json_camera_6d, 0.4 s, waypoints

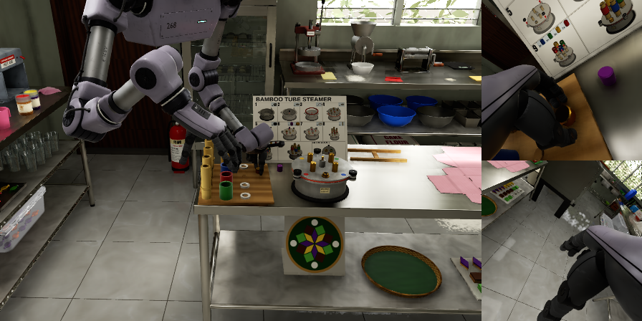R -68 1 918, 0 90 43, 99 5 -10, 96, tips 15 -12 123, 26 105 124, 5 106 125, -16 106 122, -40 102 103. L 79 35 1755, 0 91 43, 14 42 -90, 44, tips 15 -17 124, 23 -76 125, 5 -76 125, -11 -40 66, -27 -38 59. Base. Camera 806, 0 -90 -43
{"right": {"position": [-0.068, 0.001, 0.918], "rotation": [0.117, -0.424, 0.898, 0.993, 0.053, -0.105], "gripper": 0.096, "thumb": [0.015, -0.012, 0.123], "index": [0.026, 0.105, 0.124], "middle": [0.005, 0.106, 0.125], "ring": [-0.016, 0.106, 0.122], "little": [-0.040, 0.102, 0.103]}, "left": {"position": [0.079, 0.035, 1.755], "rotation": [0.990, -0.059, 0.124, 0.138, 0.421, -0.897], "gripper": 0.044, "thumb": [0.015, -0.017, 0.124], "index": [0.023, -0.076, 0.125], "middle": [0.005, -0.076, 0.125], "ring": [-0.011, -0.040, 0.066], "little": [-0.027, -0.038, 0.059]}, "base": [0.000, 0.000, 0.000]}

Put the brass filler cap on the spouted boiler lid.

{"right": {"position": [-0.068, 0.001, 0.918], "rotation": [0.118, -0.424, 0.898, 0.993, 0.053, -0.105], "gripper": 0.096, "thumb": [0.015, -0.012, 0.123], "index": [0.026, 0.105, 0.124], "middle": [0.005, 0.106, 0.125], "ring": [-0.016, 0.106, 0.122], "little": [-0.040, 0.102, 0.103]}, "left": {"position": [0.079, 0.035, 1.756], "rotation": [0.990, -0.059, 0.125, 0.138, 0.421, -0.897], "gripper": 0.041, "thumb": [0.015, -0.020, 0.124], "index": [0.023, -0.073, 0.125], "middle": [0.005, -0.074, 0.125], "ring": [-0.011, -0.040, 0.066], "little": [-0.027, -0.038, 0.059]}, "base": [0.000, 0.000, 0.000]}
